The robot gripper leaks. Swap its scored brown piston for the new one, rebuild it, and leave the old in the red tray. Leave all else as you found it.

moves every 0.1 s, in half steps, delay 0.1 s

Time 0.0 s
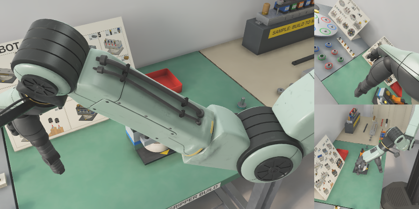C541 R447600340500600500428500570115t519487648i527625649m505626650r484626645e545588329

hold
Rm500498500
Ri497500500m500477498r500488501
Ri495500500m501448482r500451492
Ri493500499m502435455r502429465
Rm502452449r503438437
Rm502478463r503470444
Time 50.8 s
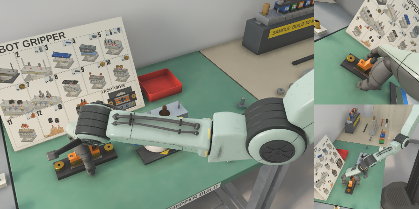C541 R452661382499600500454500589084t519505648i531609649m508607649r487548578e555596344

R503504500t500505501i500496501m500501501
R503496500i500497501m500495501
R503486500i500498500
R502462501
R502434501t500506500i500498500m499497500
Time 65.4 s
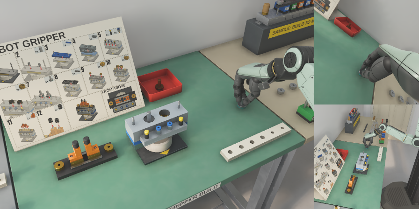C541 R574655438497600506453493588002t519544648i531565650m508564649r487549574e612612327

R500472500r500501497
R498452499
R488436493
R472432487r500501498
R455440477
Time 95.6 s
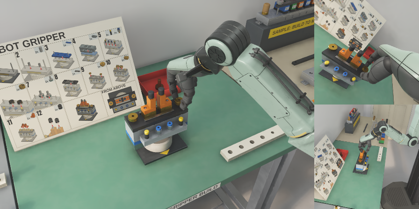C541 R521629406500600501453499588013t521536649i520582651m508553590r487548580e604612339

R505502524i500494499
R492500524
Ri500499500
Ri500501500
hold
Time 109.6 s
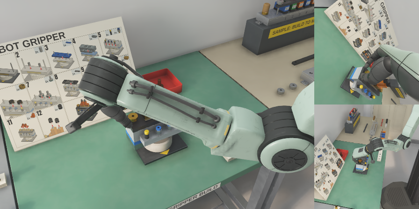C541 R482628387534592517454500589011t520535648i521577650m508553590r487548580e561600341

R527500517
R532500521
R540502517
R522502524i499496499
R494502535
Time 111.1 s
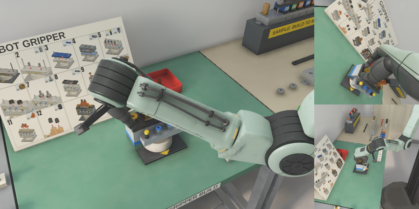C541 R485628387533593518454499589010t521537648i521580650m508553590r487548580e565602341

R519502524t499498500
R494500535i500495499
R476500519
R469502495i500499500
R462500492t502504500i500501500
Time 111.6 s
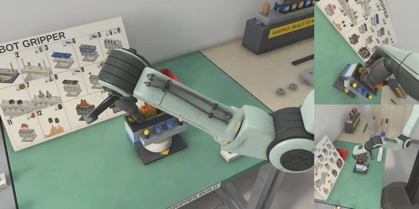C541 R487629393534593517454500589016t516530649i521577650m508553590r487548580e564601343

R459498495t506508500
R481498476t507512499
R512500457t505513498
R529500474t501504499
R531498505t499499500
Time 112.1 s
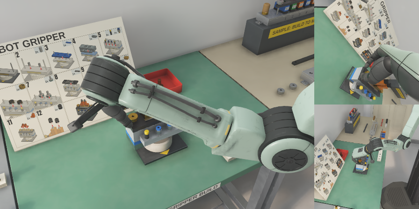C541 R482629387533593517454500589010t521537648i521578650m508553590r487548580e562600341

R531498518t498497501
R537502514i499497500
R524502515
R503502520i500494499
R494500515i500495499
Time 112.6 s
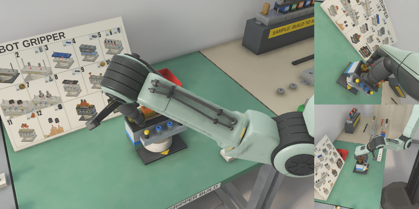C541 R490629391533593517454500589012t520535649i520579651m508553590r487548580e568603342

Ri500499500
Ri500501500
hold
hold
hold
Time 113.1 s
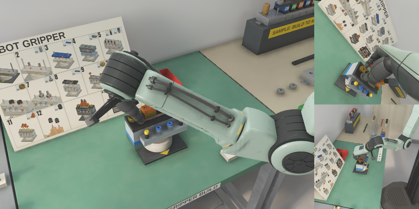C541 R489629392533593517454500589011t520535649i521577650m508553590r487548580e567603343

R495500511
R487500518
R479500505
R473498490
R463498490t503506499
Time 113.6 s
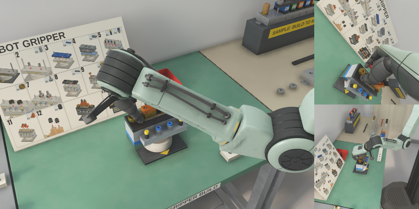C541 R487629394534593517454500589016t517530650i521577650m508553590r487548580e565602343

R459498492t505508498
R482498474t506512498
R514498458t504512497
R531498478t501503499
R531498508t499498501
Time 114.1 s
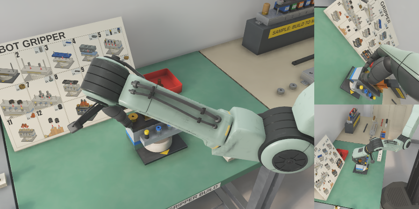C541 R483629386533593517454500589008t521538648i521577650m508553590r487548580e564601341

R533500516
R535504516
R515502526t499499500i499494499
R491500536i500493499
R474500518i500497500
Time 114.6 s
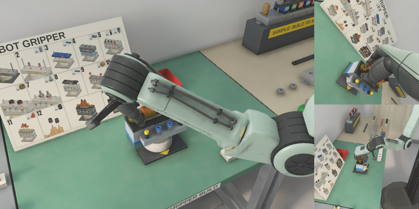C541 R489629391533593517454500589012t520535649i520579650m508553590r487548580e568603342

R468502494i500500499
R460500490i500501500
R460498493t506508499
R485498474t507511499
R515500456t505512498
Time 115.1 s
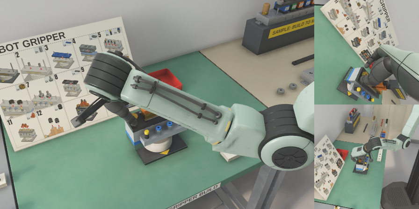C541 R481629391534593517454500589019t518527650i521577650m508553590r487548580e561599343

R529498477t501503499
R531498508t499499500
R533500519t498497501
R537502517
R518502526
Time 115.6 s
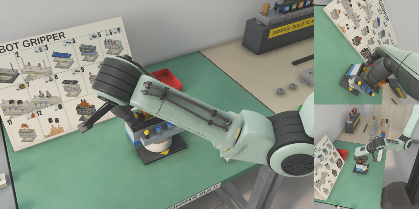C541 R488629389533593518454500589013t520535649i521582651m508553590r487548580e568603342

R491502536i500494499
R474500518i500498500
R468502494
R460500490i500501500
R460498493t506508499
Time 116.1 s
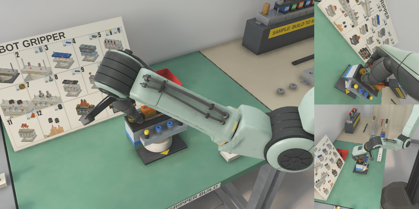C541 R485629392534593517454501589019t515527650i521577650m508553590r487548580e562600343

R483498475t506512498
R515500456t504512498
R529498477t501503499
R531498508t499498500
R534500518
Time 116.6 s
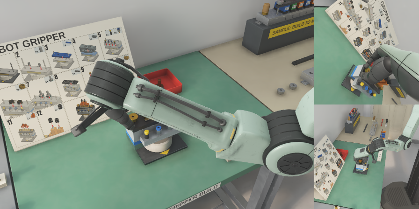C541 R485629387533593518454499589009t521538648i521579650m508553590r487548580e565602341

R537502517
R515502526i499494499
R491502536i499494499
R474500518i500498499
R468500494
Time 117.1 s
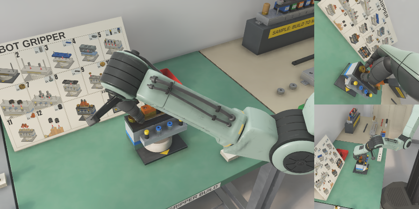C541 R488629393533593517454500589012t520534648i520578650m508553590r487548580e566602343

R460500490i500501500
R459498492t506508500
R485498474t506512499
R515500456t504512498
R529498477t501503499
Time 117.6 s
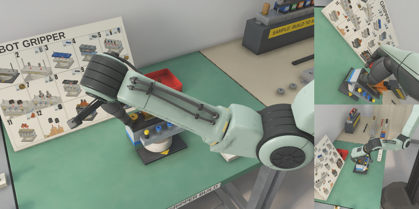C541 R481629390534593517454500589013t520534649i521578650m508553590r487548580e561599342

R531498508t499498500
R533500519
R537502517
R517502525t499499500i500494499
R491502536i500494499
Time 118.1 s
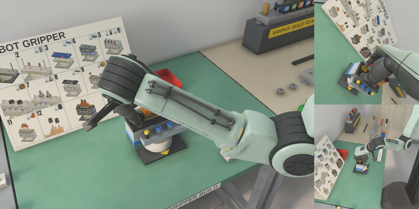C541 R489629390533593517454500589013t520535648i520582651m508553590r487548580e568603342

R474500518
R468502494i499500500
R460500490i500501500
R459498492t506508499
R483498475t506511499
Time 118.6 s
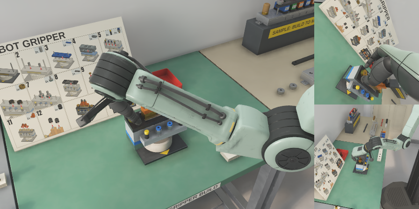C541 R484629392534593517454501589020t515526649i521577650m508553590r487548580e563600343

R515500456t504512499
R529498477t501503500
R530498510t499499500
R530500527t498497500
R531502528i499498500
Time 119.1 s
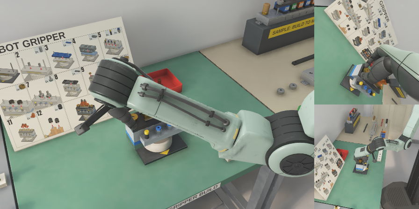C541 R485629388533593518454499589010t521537648i521580650m508553590r487548580e565602341

R523500517i499497500
hold
hold
hold
hold
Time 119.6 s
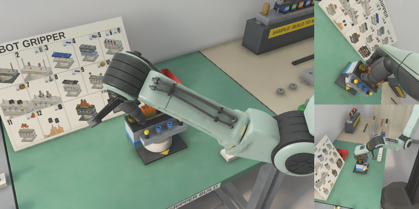C541 R490629391533593517454500589011t519535648i520578650m508553590r487548580e568603342

hold
R495502514
R485502524
R477502508
R470500490
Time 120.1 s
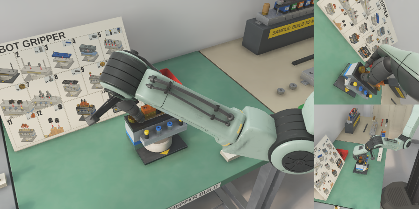C541 R488629394534593517454500589013t519533649i520578650m508553590r487548580e566602343

R461498489t504505500
R460498493t506508500
R483498475t507511499
R514500458t504512498
R529500477t501504499
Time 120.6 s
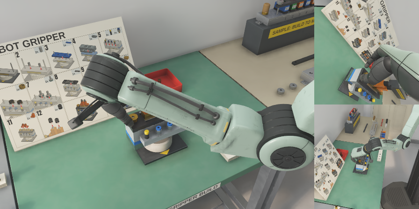C541 R481629390534593517454500589013t520533649i520578650m508553590r487548580e561600342

R531498508t499499500
R534498518
R537502517t498497500i500497499
R515502526i501494498
R491502536
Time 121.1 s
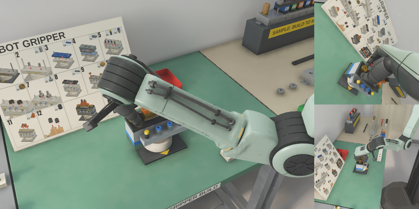C541 R489629390533593517454500589013t520536649i520582651m508553590r487548580e568603342

R473500517i500498500
R468502494i499501500
R462500492t503504500i499501501
R460498493t507508499
R482496474t508512499
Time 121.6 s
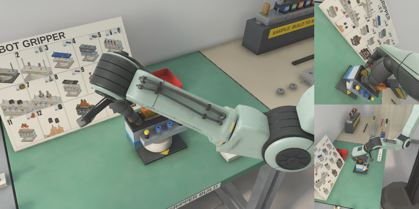C541 R484630392534592517454501589021t514525649i521578650m508553590r487548580e563600343

R512498457t505513498
R529500477t501505500
R532498506t499499500
R534500518
R535502516t498497500
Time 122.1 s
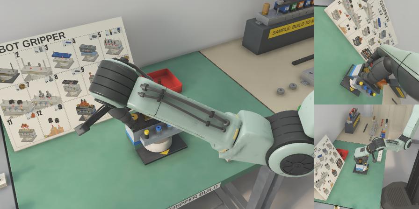C541 R486629388533593518454499589012t521537648i520582651m508553590r487548580e567602341

R515502526i501494498
R491502536i501494498
R474500518i500498499
R468500494i499501500
R460500490t503504500
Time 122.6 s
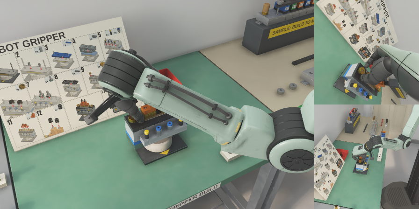C541 R487630393534593517454500589016t515530649i521576649m508553590r487548580e564601343

R459498492t507508500i500501501
R483496473t508512499
R515500456t505513498
R531500478t501504499
R531498508t499499500
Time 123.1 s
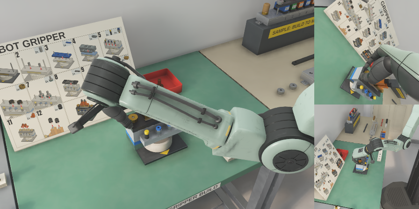C541 R483629387533593517454500589010t521536649i521578650m508553590r487548580e563601341

R533498519t498497500
R535502516
R517502525i500494498
R491502536
R474500518
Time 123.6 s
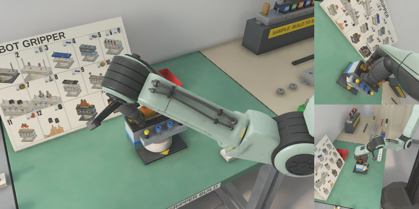C541 R489629392533593517454500589011t520535648i521578650m508553590r487548580e567602343

R468502494i500501500
R460500490
R459498492t506507500
R483498475t507512499i499501501
R514500458t504512499
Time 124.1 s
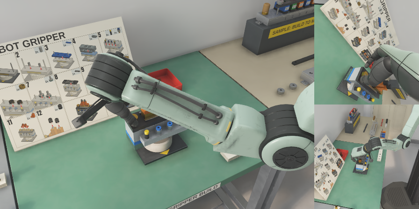C541 R481629391534593517454500589016t519530649i521577650m508553590r487548580e561600342

R529498477t501504499
R532498506t499499500
R534500518t498497500
R535502516i500496499
R518502526i500494498
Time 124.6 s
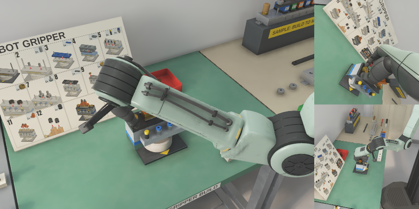C541 R488629389533593518454500589013t520535649i520583651m508553590r487548580e568603342

R491500536i501494498
R474500518i500498499
R468502494i499500500
R460500490i499501501
R460498493t506508499i500501501
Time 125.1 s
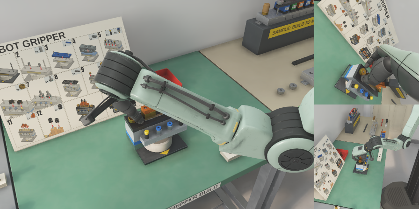C541 R486630393534593517454500589017t515528649i521577649m508553590r487548580e564601343

R482496474t508512499
R510498455t507515498
R528500476t502505499
R532498511t499499500
R531498528t498496501
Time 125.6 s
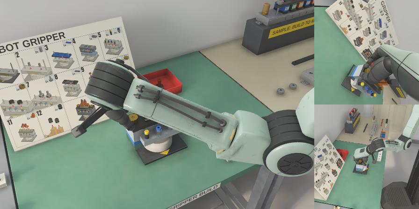C541 R484629386533593518454500589008t522538648i521578650m508553590r487548580e564601341

R535502530
R527502517i499497499
R511498505500500500500
hold
hold
